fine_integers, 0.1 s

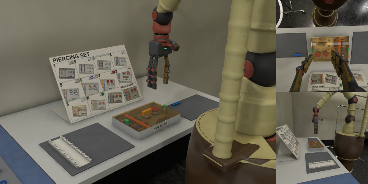R 496 -14 178, 0 1 -100, -15 99 1, 70. Base. Camera -428 726 605, 77 -52 -37, -56 -83 2
49551,-1354,17841,-2300,31310,104,6993,0,0,0

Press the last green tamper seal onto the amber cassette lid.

done
